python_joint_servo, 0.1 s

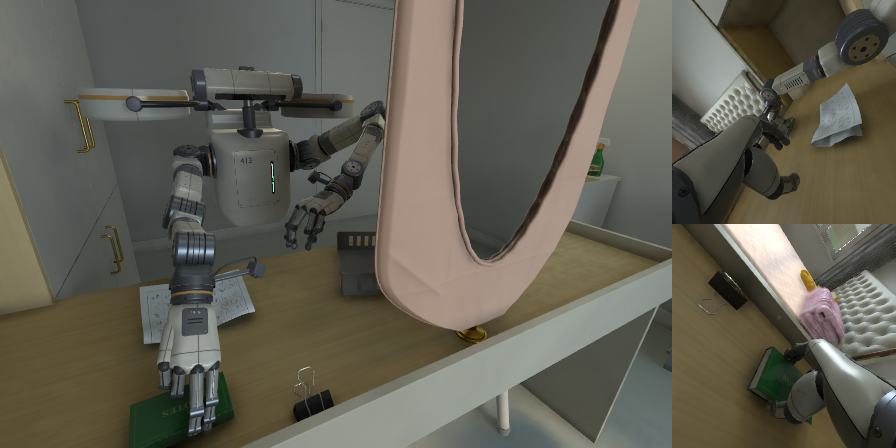R joints 69 10 -22 33 10 -60 1, 691 -250 24, 6 -23 -97, 100 0 6, 67, tips 16 13 124, 24 95 126, 6 95 125, -10 41 58, -21 41 52. L joints 128 36 -141 109 43 10 66, 469 1 135, 20 -39 -90, -41 80 -44, 44, tips 15 -17 124, 23 -76 126, 7 -77 125, -10 -41 66, -22 -40 59. Torso joints 423. Camera 1089 -229 438, -83 43 -36, 45 89 2
right.servo_j([1.209, 0.180, -0.384, 0.575, 0.181, -1.043, 0.024])
right.gripper.move(0.067)
right.move_thumb(0.016, 0.013, 0.124)
right.move_index(0.024, 0.095, 0.126)
right.move_middle(0.006, 0.095, 0.125)
right.move_ring(-0.010, 0.041, 0.058)
right.move_little(-0.021, 0.041, 0.052)
left.servo_j([2.242, 0.635, -2.454, 1.901, 0.755, 0.178, 1.151])
left.gripper.move(0.044)
left.move_thumb(0.015, -0.017, 0.124)
left.move_index(0.023, -0.076, 0.126)
left.move_middle(0.007, -0.077, 0.125)
left.move_ring(-0.010, -0.041, 0.066)
left.move_little(-0.022, -0.040, 0.059)
torso.move(0.423)

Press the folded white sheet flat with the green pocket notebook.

right.servo_j([1.160, 0.216, -0.376, 0.766, 0.185, -1.176, 0.038])
right.gripper.move(0.052)
right.move_thumb(0.017, 0.035, 0.120)
right.move_index(0.023, 0.084, 0.127)
right.move_middle(0.006, 0.083, 0.124)
right.move_ring(-0.011, 0.042, 0.057)
left.move_ring(-0.010, -0.041, 0.065)
left.move_little(-0.021, -0.040, 0.059)
